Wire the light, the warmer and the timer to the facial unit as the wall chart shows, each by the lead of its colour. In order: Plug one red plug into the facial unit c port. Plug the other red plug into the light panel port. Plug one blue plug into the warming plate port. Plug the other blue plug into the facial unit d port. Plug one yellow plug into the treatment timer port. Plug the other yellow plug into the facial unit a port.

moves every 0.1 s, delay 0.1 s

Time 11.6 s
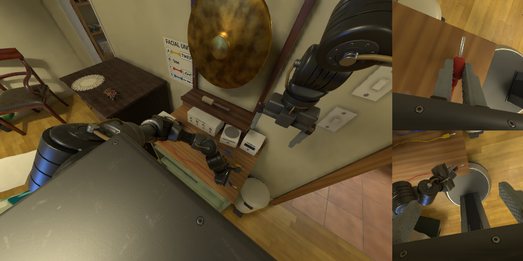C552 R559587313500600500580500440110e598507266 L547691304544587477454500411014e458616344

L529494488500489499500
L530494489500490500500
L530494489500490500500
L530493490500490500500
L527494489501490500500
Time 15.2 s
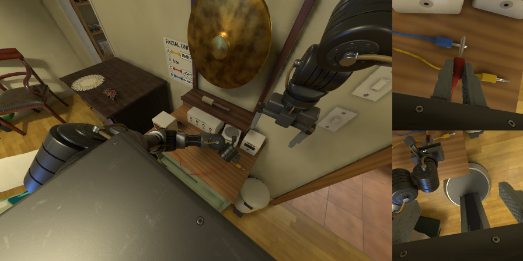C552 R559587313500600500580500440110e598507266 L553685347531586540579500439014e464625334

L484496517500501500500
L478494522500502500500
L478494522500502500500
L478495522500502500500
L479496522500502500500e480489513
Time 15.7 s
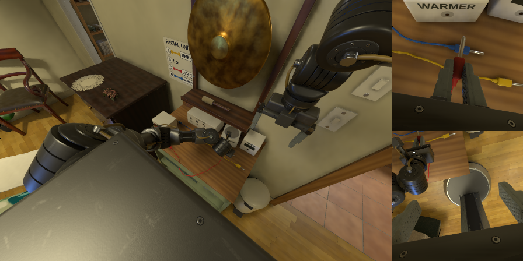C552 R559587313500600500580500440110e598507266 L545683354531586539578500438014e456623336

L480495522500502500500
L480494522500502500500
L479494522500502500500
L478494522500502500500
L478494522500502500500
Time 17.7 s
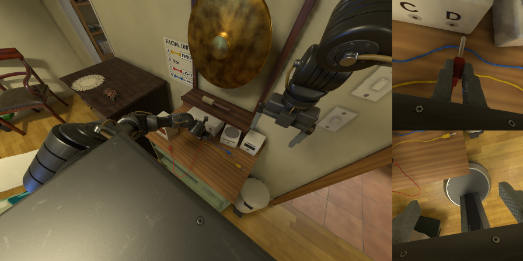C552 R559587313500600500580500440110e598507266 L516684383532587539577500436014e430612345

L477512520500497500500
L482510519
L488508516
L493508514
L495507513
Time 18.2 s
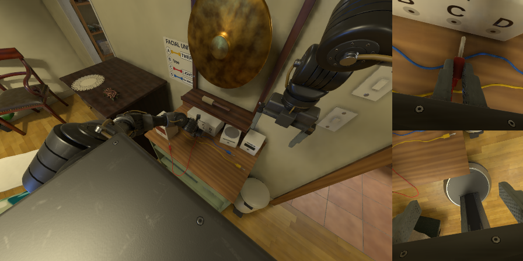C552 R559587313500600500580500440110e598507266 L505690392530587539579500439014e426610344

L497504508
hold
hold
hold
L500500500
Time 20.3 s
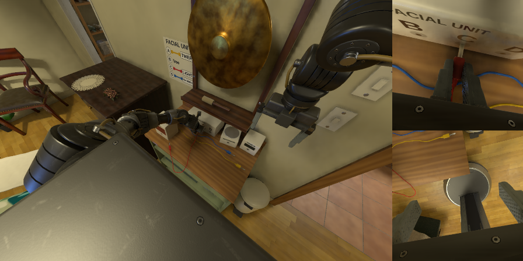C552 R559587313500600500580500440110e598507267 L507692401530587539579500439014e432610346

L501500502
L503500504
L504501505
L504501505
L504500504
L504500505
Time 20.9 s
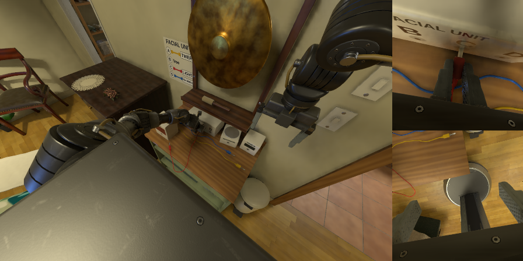C552 R559587313500600500580500440110e598507267 L508692402530587539579500439014e433610347

L505500506
L506500507
L506500508
L506500509
L506500508
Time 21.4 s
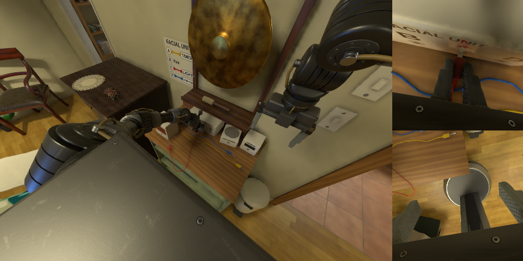C552 R559587313500600500580500440110e599507267 L509692404530587539579500439014e436610348

L505500508
L505500506
L504500505
hold
hold
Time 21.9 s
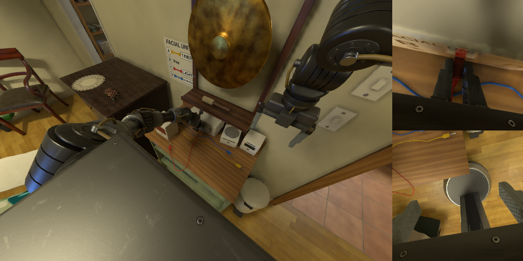C552 R559587313500600500580500440110e599507267 L510692405530587539579500439014e437610348

L504500506
L504500507
L505500508
hold
L506500509
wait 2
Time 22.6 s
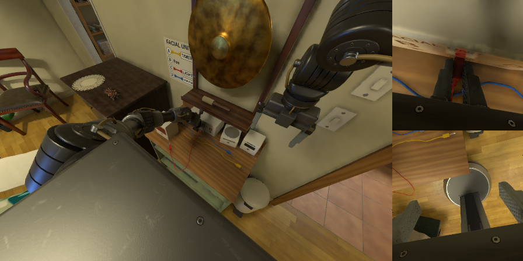C552 R559586313500600500580500440110e599507267 L510692405530587538579500439014e438610349

L505500508502499499500
L504500506
L502500504
L501500502
L500500500
L499500499
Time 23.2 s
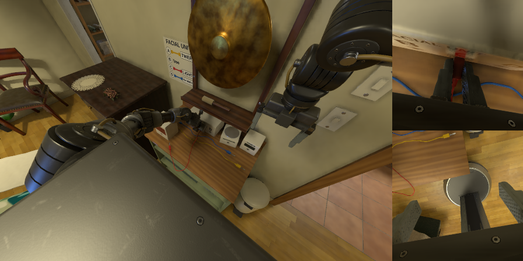C552 R559587313500600500580500440110e598507267 L510692404530587539580500439014e436610347

hold
hold
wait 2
L499500498
L498500497
hold
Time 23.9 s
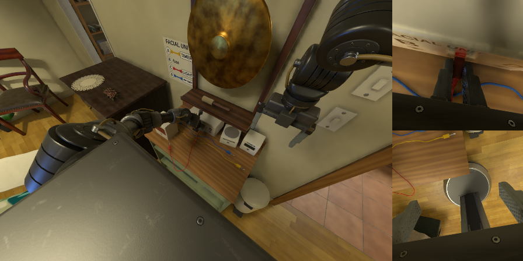C552 R559587313500600500580500440110e598507266 L509692404530586540580500440014e435611347

hold
hold
L498500498499500500520
L499500499499500500522
L499500500
hold
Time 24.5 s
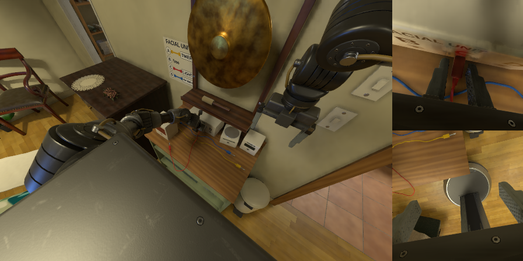C552 R559587313500600500580500440110e598507266 L509692404531586540580500440032e435611347

hold
L500498499
L498491496e493494503
L494484493
L493480491
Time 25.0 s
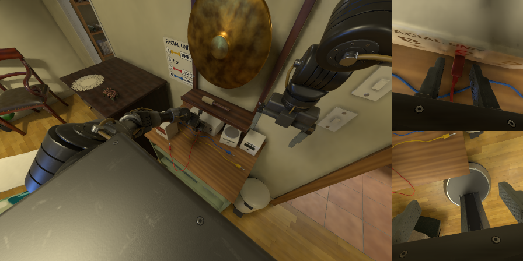C552 R559587313500600500580500440110e598507266 L508690403530587540580500440036e434610347

L493481491
L496488494
hold
hold
hold
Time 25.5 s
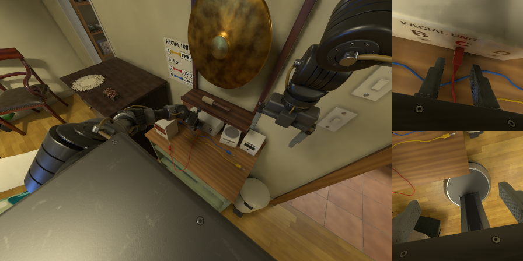C552 R559587313500600500580500440110e598507266 L506683400530587540580500440036e428607348

hold
Le500504497
Le501512491
Le502519485
Le503522482
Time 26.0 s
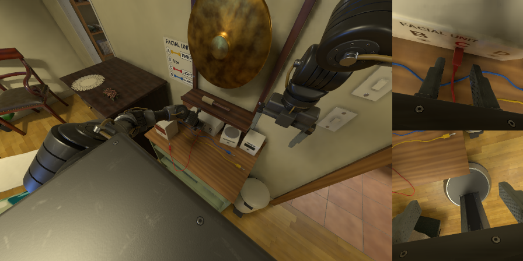C552 R559587313500600500580500440110e598507266 L507684400531587540580499440036e429609346

Le505523481
Le506523480
Le508523480
Le510522479
Le512521478
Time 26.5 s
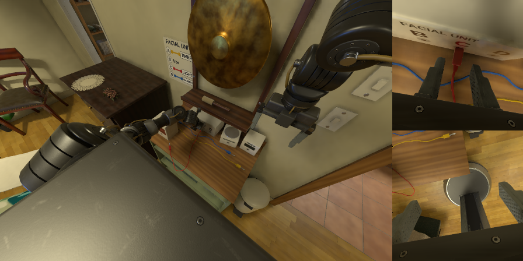C552 R559587313500600500580500440110e598507266 L507683400531587539580499440036e431620337

Le514520478
Le516520478
Le517519478
Le519517478
Le520515478
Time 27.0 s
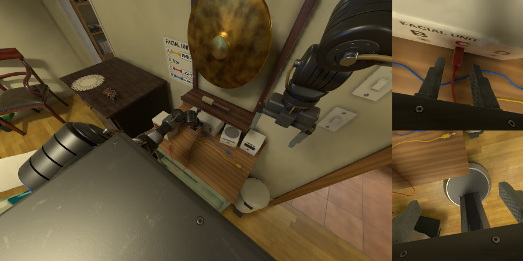C552 R559587313500600500580500440110e598507266 L506683400531587539580499439036e439630326

Le521514479
Le522513480
L499499499e521512480
L491496489501495501500e510513473
L481492477501490501500e496514466
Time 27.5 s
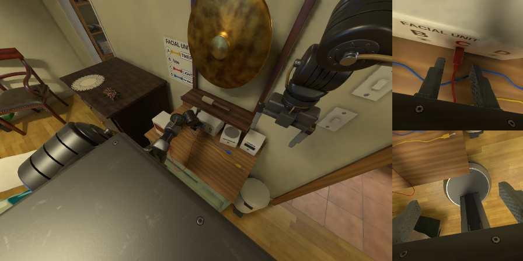C552 R559587313500600500580500440110e598507266 L506683400531587540580499440036e450637316

L475489469500487500500e488514463
L474487467500486500500e487513463
L474487468500486500500
L475487469500486500500
L476488470500486500500
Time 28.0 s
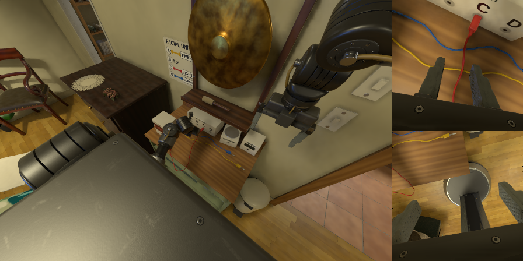C552 R559587313500600500580500440110e598507267 L494677385521587546591500459036e447644298

L476489470500486500500
L473494475500486500500
L469500480500485500500
L467504483500485500500
L466506484500484500500
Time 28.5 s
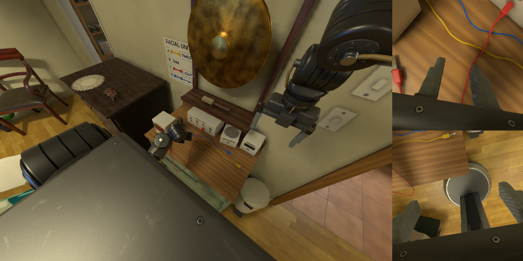C552 R559587313500600500580500440110e598507267 L480674372508587549599500484036e434645285

L466506484500484500500
L465506485500485501500
L465506484500485500500
L465507484500484500500
L472515488500486500500
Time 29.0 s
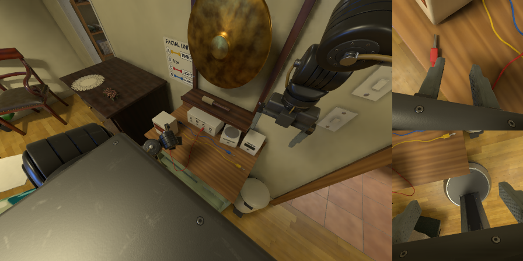C552 R559587313500600500580500440110e598507266 L462678363494586550599500512036e409637285

L479523494500488500500
L487520498500492500500
hold
hold
hold
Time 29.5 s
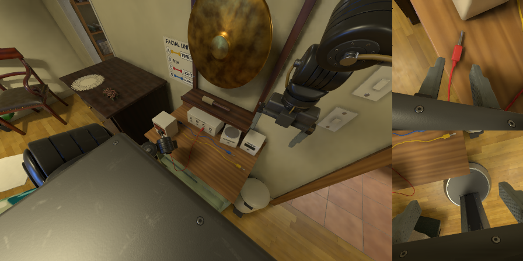C552 R559587313500600500580500440110e598507266 L454685361487586549596500526036e396627293

hold
L500500500
L500501501499500500496
L499509504
L498517507500500500500
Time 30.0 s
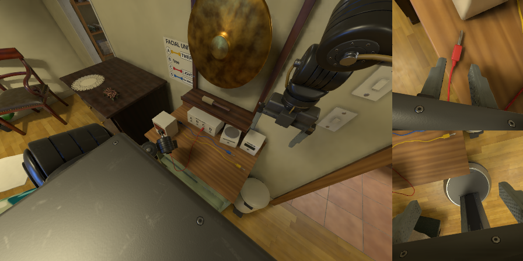C552 R559587313500600500580500440110e598507266 L454685361487587548596500526032e397628292

L497521510
L497522511500501500496e500495516
L497519509500501500500e501497510
L498513507e502499506
L499510505
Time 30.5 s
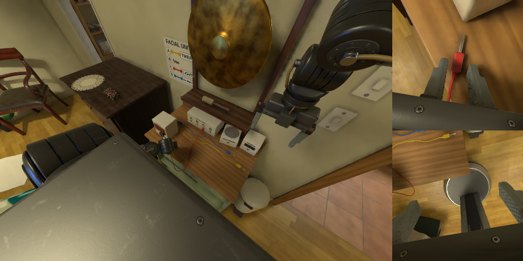C552 R559587313500600500580500440110e598507266 L453695366487587548597500526028e397627298

L499508504
L499506503
hold
hold
hold
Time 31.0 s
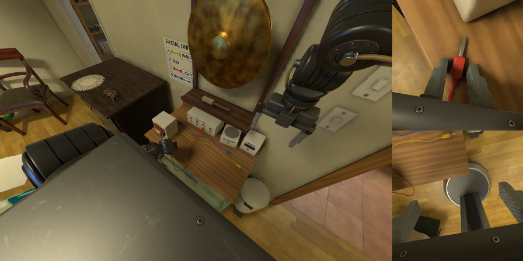C552 R559587313500600500580500440110e598507266 L452698367487587548597500526028e398627299

hold
L500501499500500500493
L501502500500500500472
L501501500
hold
hold
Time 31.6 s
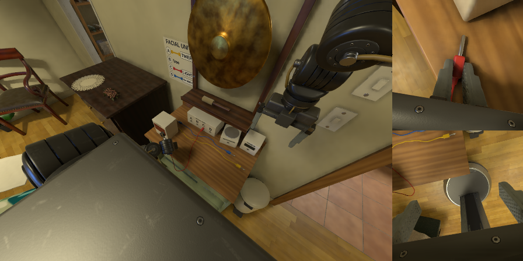C552 R559587313500600500580500440110e598507266 L453699367487587548597500526014e398627299

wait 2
L499494498500502500500
L498488495500504500500
L498485494500505500500
L497486494500506500500
L492489498500510500500
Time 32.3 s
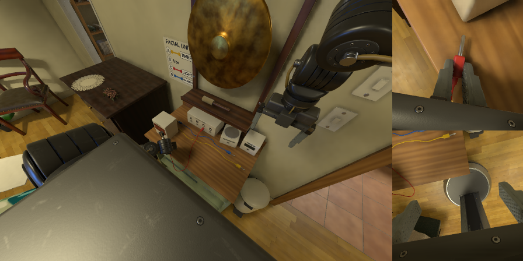C552 R559587313500600500580500440110e598507266 L452695366490587549598500521014e396626297

L485493502500515500500
L481495505500518500500e476480499
L480496506500518500500
L481497505500518500500
L481496504500519500500
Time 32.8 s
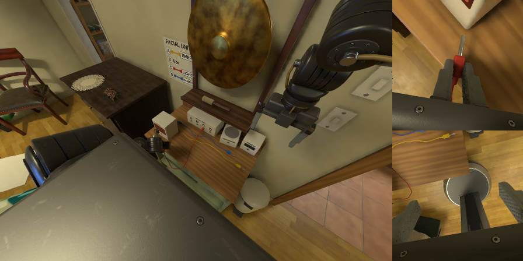C552 R559587313500600500580500440110e598507266 L445691367502586550600500496014e386618295

L481495504500519500500
L482496504500518500500
L482498508500516500500
L482501513500514500500
L483502516500513500500
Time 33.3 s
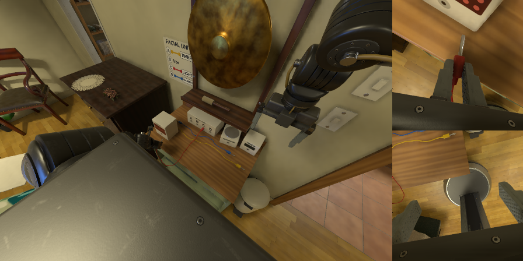C552 R559587313500600500580500440110e598507266 L435690369517586547594500465014e376604299

L483503516500513500500
L483503515500513500500
L484503514500513500500
L489503514500510500500
L495503513500507500500
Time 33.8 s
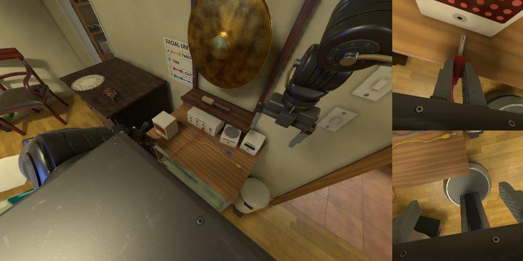C552 R559587313500600500580500440110e598507266 L427691377528586542583500445014e374597306

L499501509
hold
hold
L500500499
hold
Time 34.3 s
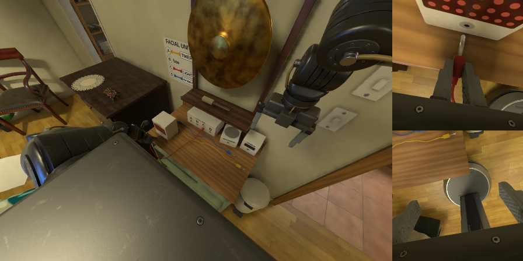C552 R559587313500600500580500440110e598507266 L425692381530586540580500439014e375597309

L501500501
L503499503
L505499505
L505500506
L505500506
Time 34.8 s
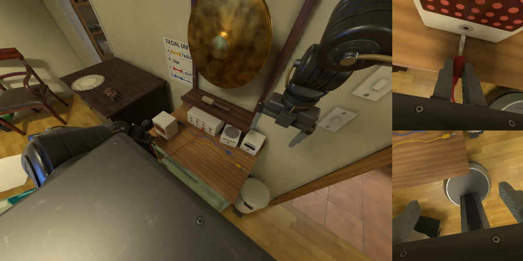C552 R559587313500600500580500440110e598507266 L427692382531586540580500440014e376598310

L504500505
L504499504
L504499503
L503499504
L503501504
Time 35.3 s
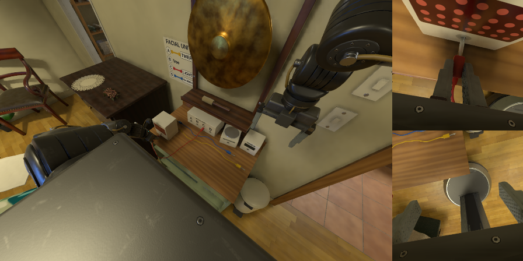C552 R559587313500600500580500440110e598507266 L429692384531586540580500440014e378599312

L503500503
hold
hold
L502500502
L503500504
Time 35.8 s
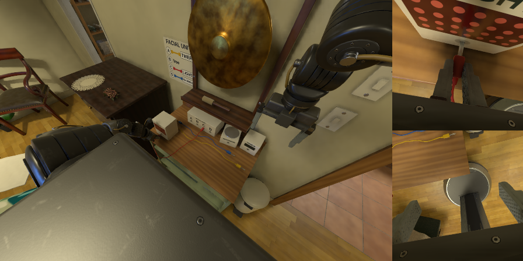C552 R559587313500600500580500440110e598507266 L430692385530586540580500440014e378600312

L504500506
L505500507
L505500507
L504500506
L505500507500500500500
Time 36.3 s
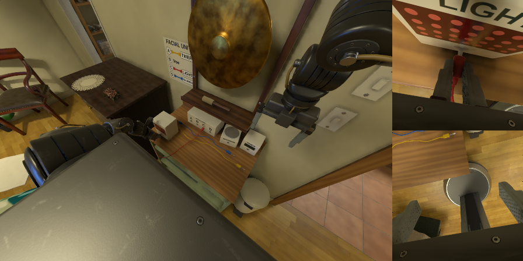C552 R559587313500600500580500440110e598507267 L431692387530587540580500439014e380601314

L506500508
L507500509
L508501510
L507501510
L506501509
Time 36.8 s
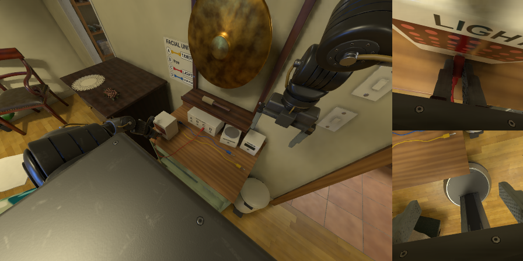C552 R559587313500600500580500440110e598507267 L433692390530587539580500440014e382602316

hold
hold
hold
hold
hold
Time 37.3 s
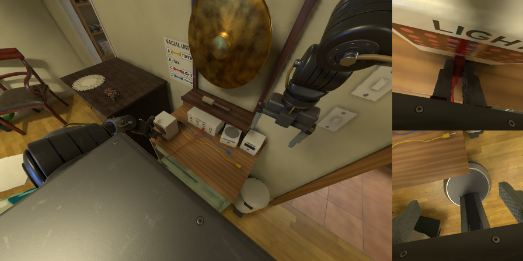C552 R559587313500600500580500440110e599507267 L433692390530587539579500439014e382602317

L506501508
L507500509
L507500510
L507500510
hold
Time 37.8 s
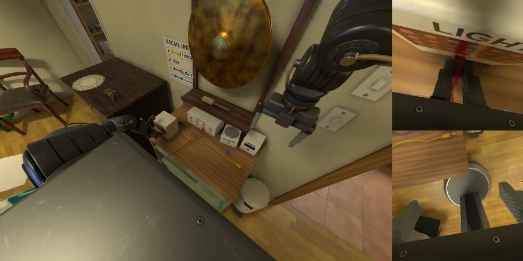C552 R559587313500600500580500440110e599507267 L433692391529588538580500439014e383602317

hold
hold
hold
hold
L501500502
L500500500
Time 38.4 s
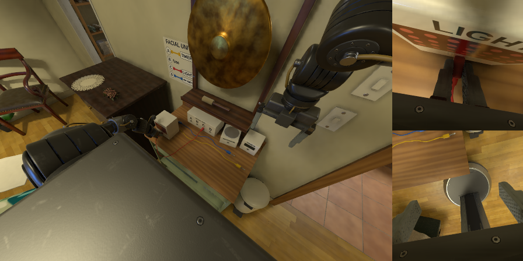C552 R559587313500600500580500440110e598507267 L434692391530587539580500439014e383603318

L499499498
L498499497
hold
L497499496
hold
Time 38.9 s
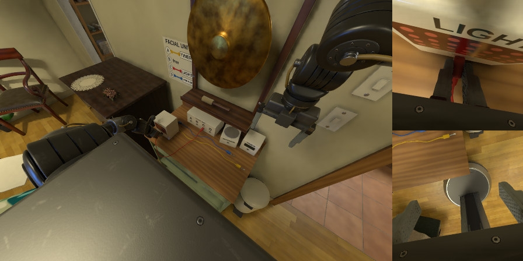C552 R559587313500600500580500440110e598507266 L434692391530587540580500440014e382602316

hold
R499500499
hold
R500500498 L499499498500500500520
R500499498 L499499499
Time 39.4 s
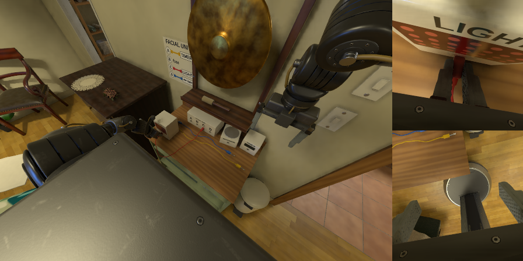C552 R559587313500600500580500440110e598507266 L433692391531587540580500439014e382602316

L499499500500500500521
L500500500
hold
hold
L499494498
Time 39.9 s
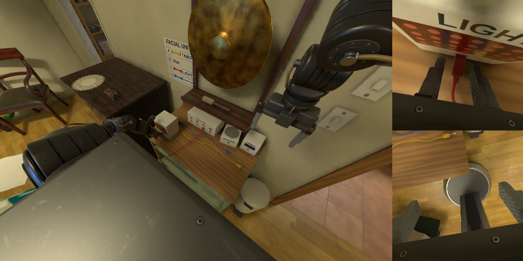C552 R559587313500600500580500440110e598507266 L433692391531587540579500439036e383602316

L495484493
L495477490500501501500
L499477489499503501500
L502478489498504501500
L503478489498505501500e490474506
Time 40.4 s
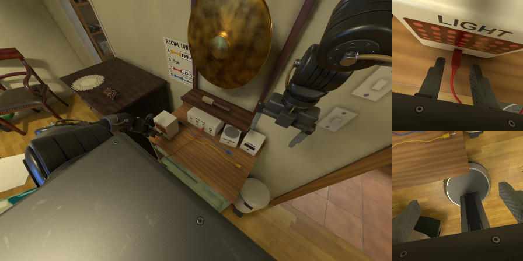C552 R559587313500600500580500440110e598507267 L432684388530587539578500438036e378595316

L502483491499504501500
L501490496499502501500
hold
hold
hold
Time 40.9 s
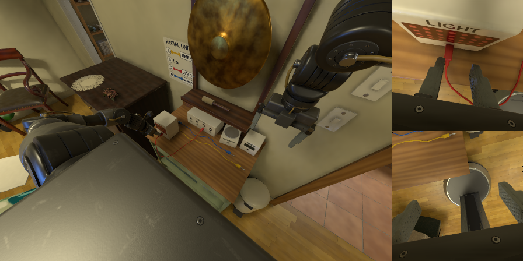C552 R559587313500600500580500440110e598507267 L433678384531588535575500434036e375588318

L514498489500505500500
L528495478500510501500
L533493472500513501500
L532493472499513501500
L532494472499513501500
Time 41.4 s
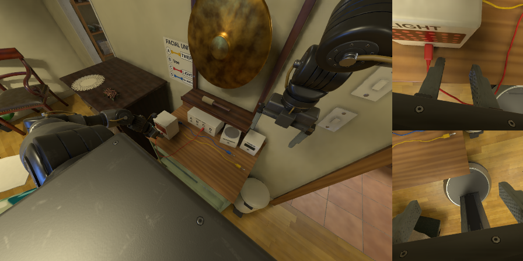C552 R559587313500600500580500440110e598507266 L442676377534589532568501426036e375588318

L532493473499513501500
L532494473499513501500
L533494473499514501500
L537497479499514501500
L541500486499515502500
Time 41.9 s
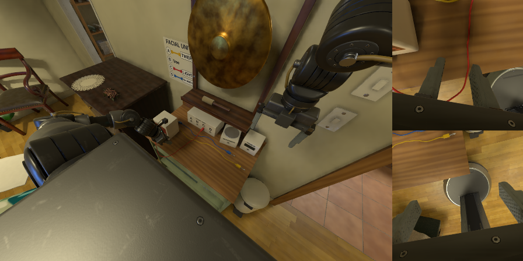C552 R559587313500600500580500440110e598507266 L458673364538590522549501413036e379591321

L544501491499515502500
L546501492500516502500
L544501493500515503500
L544501492500515503500
L543501491500515503500
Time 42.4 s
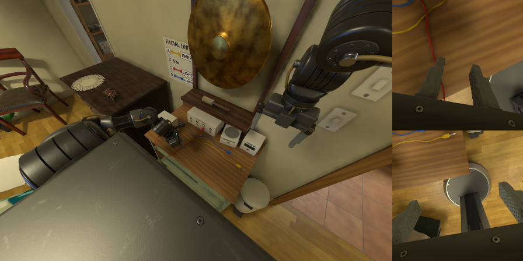C552 R559587313500600500580500440110e598507266 L480674358539591511524502403036e395605330

L544501490500515502500e543510523
L544501490500515502500e543501527
L543501490500515503500e545496528
L542501490499515503500e546494526
L542501492500515503500e547492524
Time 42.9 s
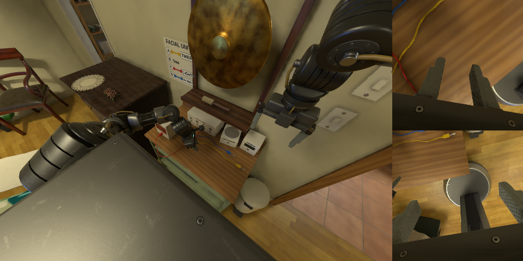C552 R559587313500600500580500440110e598507266 L502674354537593501498502400036e417609342

L541504497501515503500e547491521
L539507502502515502500e547494516
L539510506502514502500e547498510
R500500500 L539511507502514502500
L540510507502514502500
